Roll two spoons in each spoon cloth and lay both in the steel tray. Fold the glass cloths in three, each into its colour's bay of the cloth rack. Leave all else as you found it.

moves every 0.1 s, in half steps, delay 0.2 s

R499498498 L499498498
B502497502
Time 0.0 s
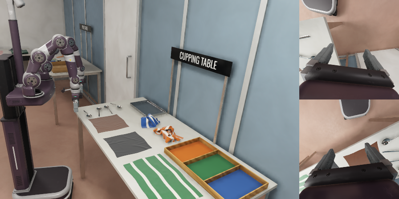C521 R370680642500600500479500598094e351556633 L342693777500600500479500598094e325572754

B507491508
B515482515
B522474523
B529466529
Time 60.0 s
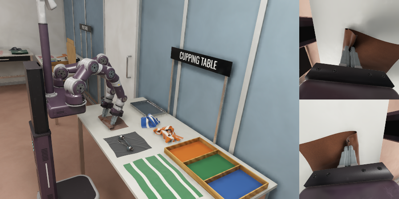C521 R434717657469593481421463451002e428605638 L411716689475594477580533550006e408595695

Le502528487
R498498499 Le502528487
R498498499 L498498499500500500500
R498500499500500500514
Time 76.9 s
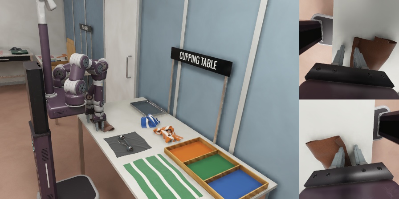C521 R411723642500600501415501448032e407596632 L386722674500600500585500552031e413601678

R497478498500500500505 L497480498500500500505
R500478500 L500480500
R502480501 L499480502
R500482503 L500482503
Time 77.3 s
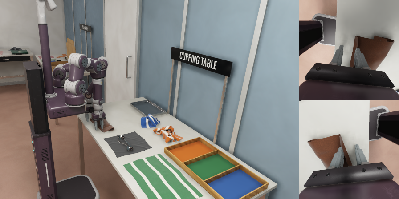C521 R411718642500600501415501448037e406592631 L386718674500600500585500552036e412597677

R499484502497500500503 L502486501500500500504
R500488500 L500488500
R498492499500500500500 L498490499
R498494499e510492524 Le497496498
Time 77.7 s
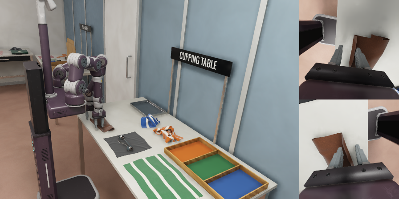C521 R411715642500600500415500448040e406589630 L386715674500600500585500552040e411593678

hold
R498500499
hold
L498498499
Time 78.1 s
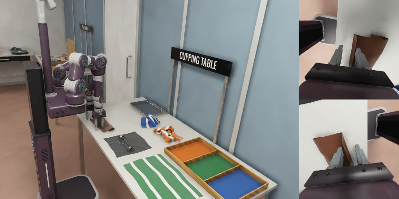C521 R411715642500600500415500448040e407588633 L386715674500600500585500552040e410592678

hold
R503498502500500500506 L503498502500500500505
R511498505e502502487 L513496509e498498506
R520496509500500500512e507502483 L524496514500500500517e498486513
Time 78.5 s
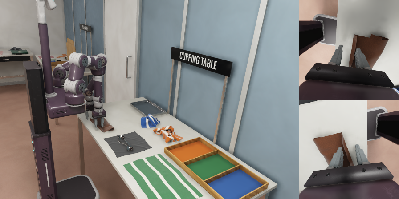C521 R411715642500600500415500448045e407588633 L387714675500600500585500552040e410592678

R529494515 L533496519e494484515
R533494519500500500512 L539496520500500500511
R536494522 L541494521
R536496522501500498515 L538494522500500500513
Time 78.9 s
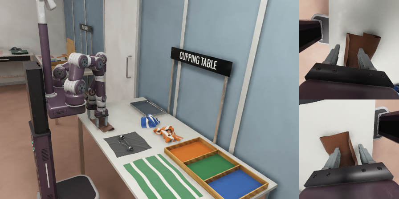C521 R417714646499600500415500448069e410589631 L394714679500600500585500552068e409589682

R535498520 L538496522
R532506517 L535504520501500498505
R526518516 L532518517
R519526511 L525528513
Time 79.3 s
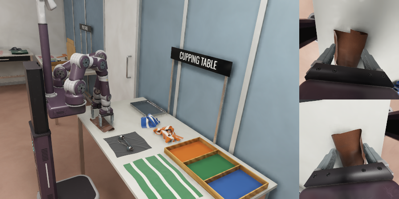C521 R425714651500600501415500448084e414590632 L403714684500600500585500552086e408587685

R513526506 L516530509
R506522502501500498505 L507526505
R503518500 L503518502
R501510498500500500497 L502510501
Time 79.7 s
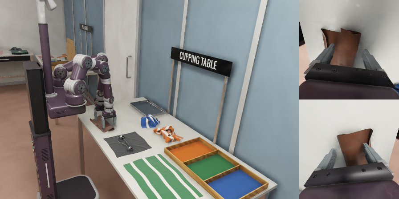C521 R429720653500600501415500448089e417596634 L407720686500600500585500552086e410593687

R500502500
hold
hold
hold
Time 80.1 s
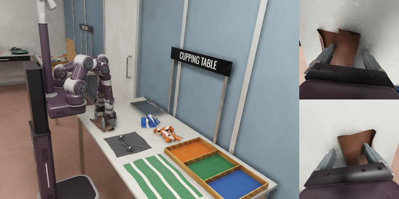C521 R429722652500600500415500448086e418598635 L407722687500600500585500552086e410595687

hold
R495498497500500500497 L498498499500500500497
R492500494 L497498498
R493500495500500500497 L497498498500500500497
hold
R498498499501500498497 L498500499500500500497
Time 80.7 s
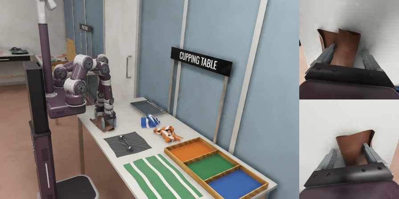C521 R428722652500600500415500448080e417598635 L407722686500600500585500552081e410595687

hold
R498498499500500500497 L498498499500500500497
hold
R500498500500500500497 L500498500500500500497
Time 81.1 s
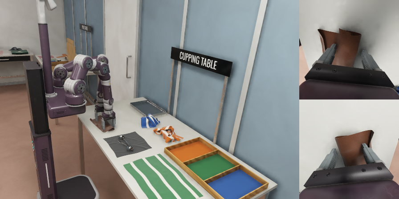C521 R428722652500600501415501447074e417598635 L407722686500600500585500552075e410595687

hold
R498498499500500500497 L498498499500500500497
hold
R498498499500500500497 L498500499500500500497
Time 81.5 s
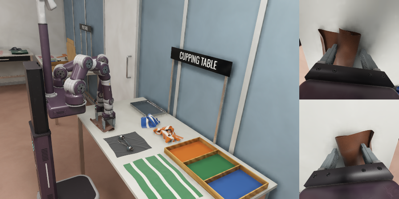C521 R428722652500600501415500447068e417598635 L407722687500600500585500552069e410595687

hold
R498500499500500500497 L498498499500500500497
hold
R500498500500500500497 L498498499501500498497
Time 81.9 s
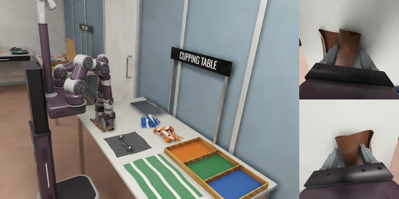C521 R428722652500600500415500447062e417598635 L407722686500600499585500552063e410595687

hold
R498498499500500500497 L498498499500500500497
hold
R498498499501500498497 L500500500500500500497
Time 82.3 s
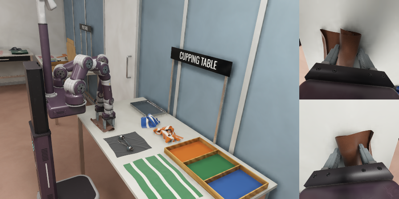C521 R428722652500600500415500447056e417598635 L407722686500600500585500552057e410595687

hold
R498498499500500500497 L498498499
hold
hold
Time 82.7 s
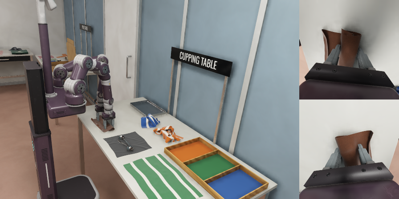C521 R428722652500600501415501447050e417597635 L407722687500600500585500552054e410595687

R498500499500500500497 L498498499500500500497
hold
R498498499500500500497 L498500499500500500497
hold
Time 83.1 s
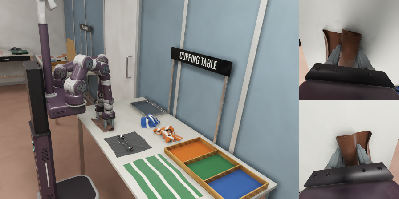C521 R428722652500600500415500447047e417598635 L407722686500600500585500552051e410595687

R498500499500500500497 L498498499500500500497
hold
hold
hold
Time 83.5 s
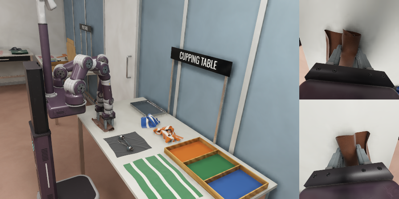C521 R428722652500600500415500447045e417597635 L407722686500600500585500552047e410595687

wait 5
R500490500 L502488501
R503478500 L503476502
R506466502500500500497 L505464503500500500497
R510456507 L508454506
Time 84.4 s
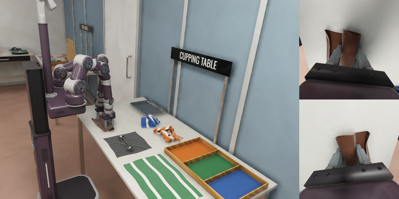C521 R428720652500600500415500447042e417595634 L407720687500600500585500552045e409592687

R514454508500500500497 L514452508500500500497
R519456511 L518456510
R524460514 L524460512502500501497
R529464515 L529464515
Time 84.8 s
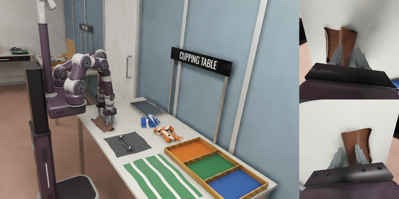C521 R431711653500600501415500447036e417588631 L410711688500600499585500552039e406582687

R532466517 L531466519
R531466519 L531468519
R527472517500500500503 L529472515
R522480513 L522478513
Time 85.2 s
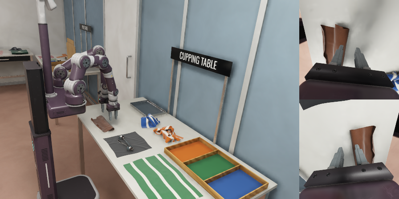C521 R438703658500600501415500447036e418584630 L416703692499600500585500552036e403577688

R516484509500500500497 L518482510500500500503
R511486505 L510488507
R503492502 L503494502501500498497
L500498500
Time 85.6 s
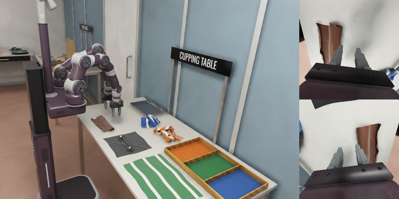C521 R443698660500600501415500447036e420582630 L422698695499600500585501552039e401574688

L498498499500500500500
hold
hold
R498500499500500500503
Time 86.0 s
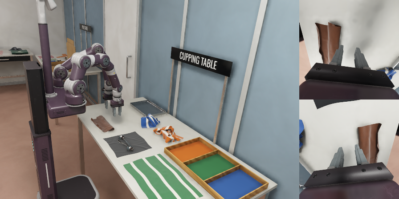C521 R443698661500600501415500447036e420582630 L422698695500600500585500552036e401574688

L498498499500500500503
R498498499500500500497
hold
R501498496 L498500496
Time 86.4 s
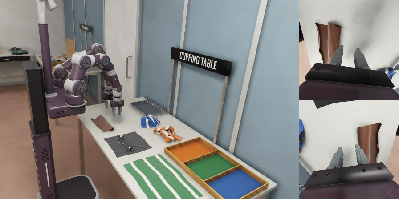C521 R443698661500600501415500447039e420583630 L422698696500600500585500552039e401574688

R506496487 L498504486
R511496474 L496510471500500500511
R518496457 L494514452
R525494444 L492518441500500500511
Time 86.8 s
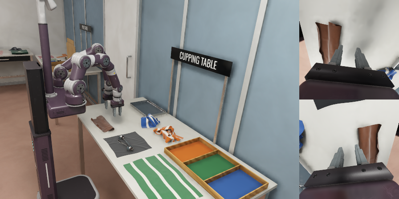C521 R444698659500600501415500447036e421582628 L422699694500600500585500552050e402575686

R526494438 L491520435
R528494439 L493520437498500499509
R527494441 L492526441
R529494442 L489534446
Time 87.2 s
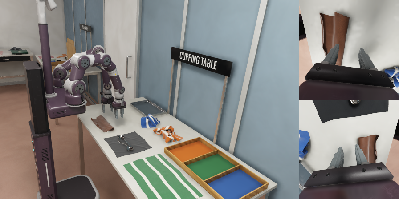C521 R450697647499600501415500447036e425579621 L421703681499600500585500552070e406578677

R527494441 L490544461
R526494442498502499504 L492554477
R521494449 L495552489
R518492457498500499497 L499542494
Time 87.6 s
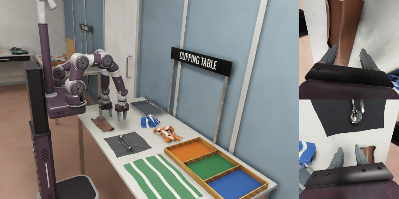C521 R457696634499600501415500447037e429578614 L419713670500600500585500552070e411588670

R515492469 L498530499
R509494480 L496522502
R502498490 L497512500
R500498497
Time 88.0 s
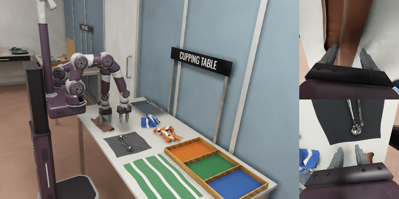C521 R461695625499600501415500448037e430577609 L418722669499600500585501552070e413595669

R498498499
hold
hold
hold
R498498503
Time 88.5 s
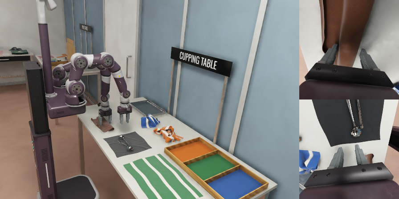C521 R461695624500600501415500448037e431577609 L418723669500600500585500552070e413596669

hold
hold
R497498500
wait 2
L499498502500500500489
hold
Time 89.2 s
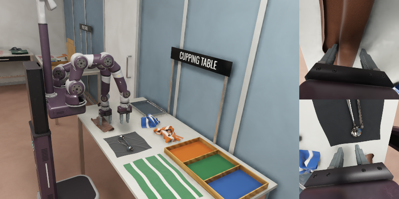C521 R461695625500600501415500448037e431577609 L418723669500600499585500552070e413596669

L497498500
hold
L497498500501500498490
hold
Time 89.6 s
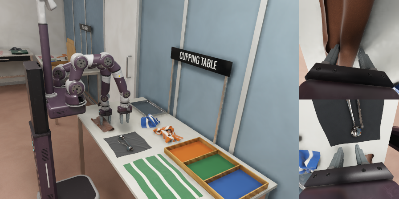C521 R461695625500600501415500448037e431577609 L418723669500600500585500552050e413596669

hold
hold
L497498500500500500490
L498498499500500500490
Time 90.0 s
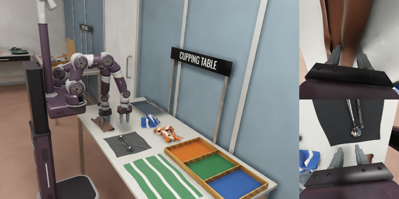C521 R461695625500600501415500448037e431577609 L418723669500600500585500552049e413596669

hold
hold
hold
L497498500500500500492
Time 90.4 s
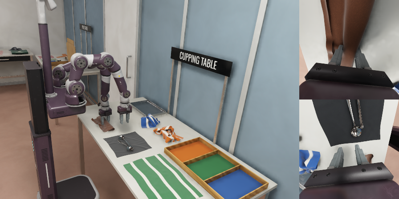C521 R461695625500600501415500448037e431577609 L418722669500600500585500552040e413595669

hold
hold
hold
L499500502500500500494
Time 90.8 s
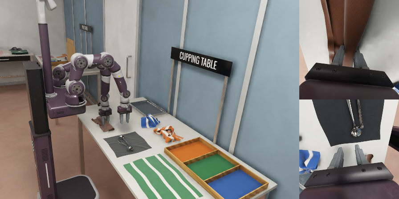C521 R461695625500600501415500448037e431577609 L418722669500600500585500552032e413595669

hold
hold
hold
L497498500500500500492
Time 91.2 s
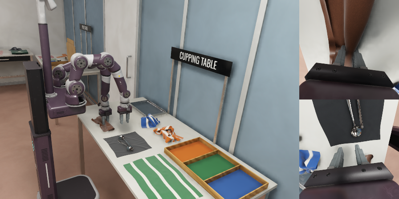C521 R461695625500600501415500448037e431577609 L418723669500600500585500552026e413596669

hold
hold
L498498499
L498498499500500500492
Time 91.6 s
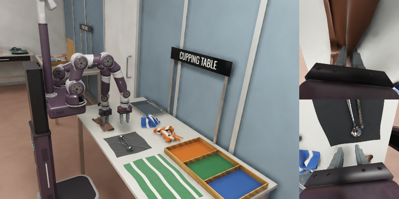C521 R461695625500600501415500448037e431577609 L418723669500600500585500552019e413596669

hold
hold
hold
hold
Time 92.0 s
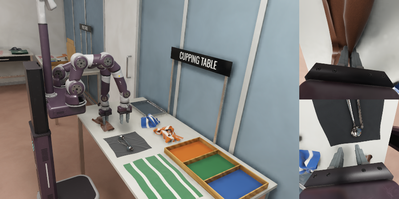C521 R461695625500600501415500448037e431577609 L418722669500600500585500553012e413595669

hold
hold
L497498500500500500503
hold
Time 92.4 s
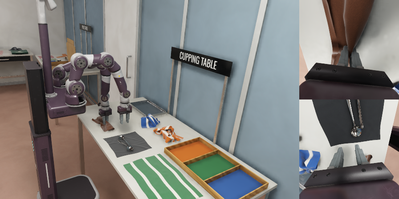C521 R461695625500600501415500448037e431577609 L418722669500600500585500552012e413595669

hold
L498498499500500500497
L498498499500500500497
hold
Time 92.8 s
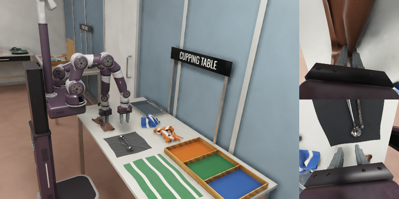C521 R461695625500600501415500448037e431577609 L418722669499600500585501553013e413595669

hold
hold
hold
hold
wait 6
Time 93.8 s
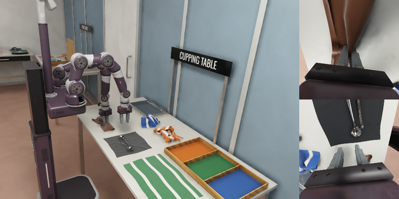C521 R461695625500600501415500448037e431577609 L418722669499600500585501553013e413595669

hold
hold
hold
hold
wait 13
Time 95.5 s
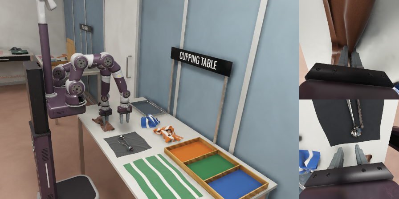C521 R461695625500600501415500448037e431577609 L418722669499600500585501553013e413595669

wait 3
L499498502501500498494
L499498502501500498494
L497498500500500500494
L497498500500500500494
L497498500500500500494
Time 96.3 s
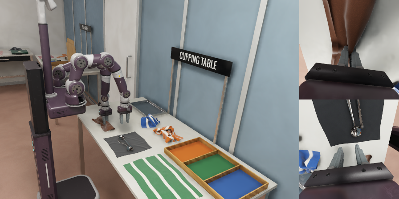C521 R461695625500600501415500448037e431577609 L418722669500600500585500552012e413595669

hold
hold
hold
hold
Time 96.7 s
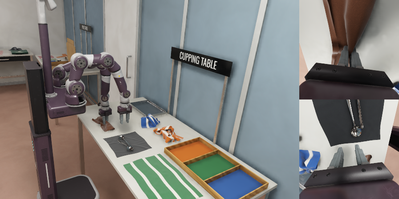C521 R461695625500600501415500448037e431577609 L418722669500600500585500553011e413595669

L500492500
L500486500
L500480503
L500474503
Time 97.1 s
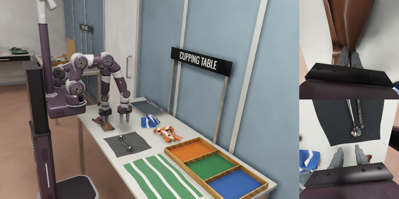C521 R461695625500600501415500448037e431577609 L418721669500600500585500553011e412594669

L500474500
L500480500
L500484500
L500488500
